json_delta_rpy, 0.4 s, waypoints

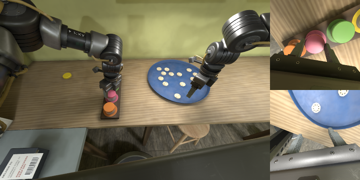R 395 -353 137, 0 0 -100, 54 -84 0, 78. L 497 75 72, 3 20 -98, 72 -69 -12, 59. Base. Head -9 52. Camera 125 -12 543, 61 -9 -78, -15 -99 0

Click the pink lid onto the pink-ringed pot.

{"right": {"position": {"x": 0.0, "y": 0.6, "z": 0.3}, "rotation": {"roll": 0.2, "pitch": 0.1, "yaw": 0.0}}, "left": {"position": {"x": -1.7, "y": 2.3, "z": -2.0}, "rotation": {"roll": -1.9, "pitch": -2.4, "yaw": 0.1}, "grip": 0.48}}
